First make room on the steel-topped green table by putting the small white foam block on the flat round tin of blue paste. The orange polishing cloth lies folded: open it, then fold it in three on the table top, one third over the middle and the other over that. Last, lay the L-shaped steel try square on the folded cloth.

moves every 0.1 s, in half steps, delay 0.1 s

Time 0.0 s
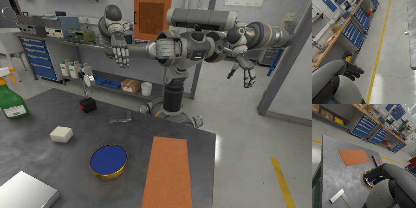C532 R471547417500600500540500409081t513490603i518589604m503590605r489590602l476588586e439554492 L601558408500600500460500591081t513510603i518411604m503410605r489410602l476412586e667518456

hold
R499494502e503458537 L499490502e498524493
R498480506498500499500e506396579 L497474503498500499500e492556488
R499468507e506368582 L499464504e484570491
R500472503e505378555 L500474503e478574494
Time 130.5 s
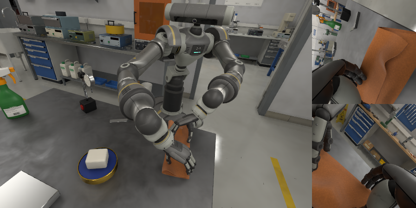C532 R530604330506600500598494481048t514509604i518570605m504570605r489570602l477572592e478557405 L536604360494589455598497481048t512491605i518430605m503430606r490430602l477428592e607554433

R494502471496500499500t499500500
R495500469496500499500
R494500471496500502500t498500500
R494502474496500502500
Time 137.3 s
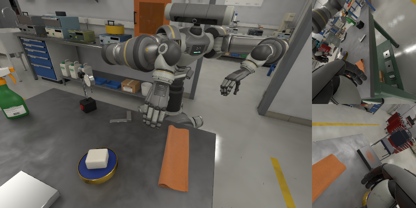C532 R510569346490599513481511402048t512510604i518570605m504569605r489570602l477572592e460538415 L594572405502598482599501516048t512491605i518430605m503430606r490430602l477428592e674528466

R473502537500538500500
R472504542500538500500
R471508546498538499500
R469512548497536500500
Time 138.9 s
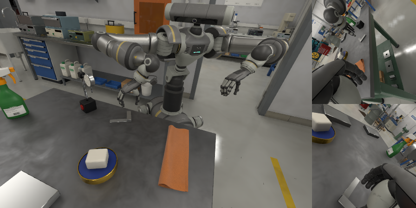C532 R479587395501600500403501475048t512510604i518570605m504569605r489570602l477572592e439533447 L594572405502598482599501516048t512491605i518430605m503430606r490430602l477428592e674528466

R488510516499510502500
hold
R500500500
hold
R500506500t501501500i500498500m500499500r500498500l500499500
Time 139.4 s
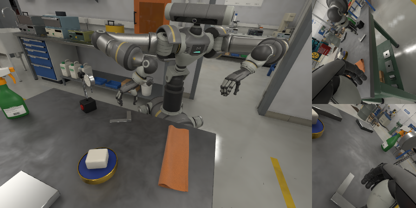C532 R477589398500600499402500481048t512510604i518570605m504569605r489570602l477572592e438532450 L594572405502598483599501516048t512491605i518430605m503430606r490430602l477428592e674528466

R502528501t501504500l500498500
R502552501t501510499i500495500m500498500
R502562501t500502500i500499500m500499500
R500558500t500498500
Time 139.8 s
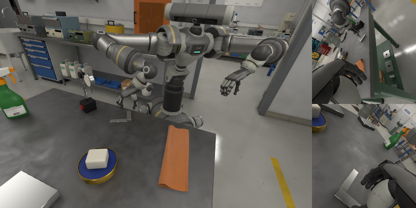C532 R477597398500600499402500481039t513515604i518567605m504568605r489568602l477570592e439532448 L594572405502598483599501516048t512491605i518430605m503430606r490430602l477428592e674528466

R499546502500502500500
R499532502
R500516500
hold
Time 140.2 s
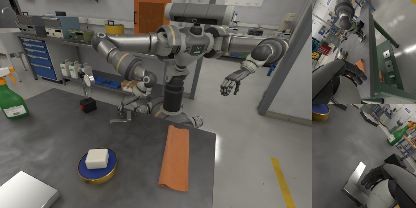C532 R477606398500600500402500482043t513512604i518567605m504568605r489568602l477570592e440534445 L594572405502598482599501516048t512491605i518430605m503430606r490430602l477428592e674528466

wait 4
R500498500
hold
hold
Rl500501500
Rt500504500i500496500m500497500r500496500l500498500
Rt500505500i500495500m500495500r500495500l500496500
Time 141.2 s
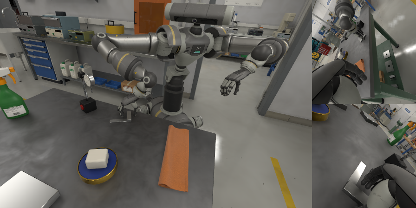C532 R477606398500600500402500482043t513512604i518567605m504568605r489568602l477570592e440534445 L594572405502598483599501516048t512491605i518430605m503430606r490430602l477428592e674528466

Rr500495500
Rt500504500i500496500m500496500r500495500l500497500
Rt500504500i500496500m500496500r500495500l500497500
Rm500496500r500495500l500496500
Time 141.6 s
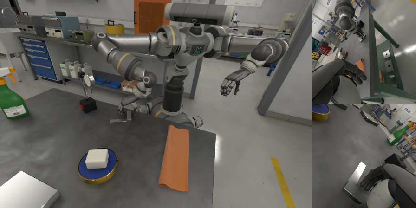C532 R477606398500600500402500482032t513517604i518562605m504562605r489562602l477566592e440534445 L594572405502598483599501516048t512491605i518430605m503430606r490430602l477428592e674528466

Rt500504500i500496500m500496500r500495500
Rt500504500m500496500r500495500l500496500
Ri500497500m500496500r500495500l500496500
Rt500504500i500497500m500496500r500495500l500496500
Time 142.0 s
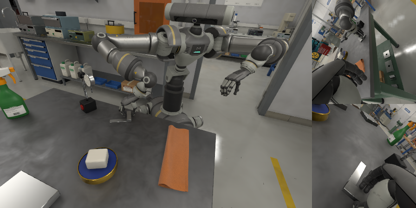C532 R477606398500600500402500482023t513521604i518557605m504557605r489556602l477561592e440534445 L594572405502598483599501516048t512491605i518430605m503430606r490430602l477428592e674528466

Rt500504500i500497500m500496500r500495500l500495500
Rt500504500i500497500m500496500r500499500l500495500
Rt500499500i500497500m500495500l500494500
Ri500497501m499500500l500494500
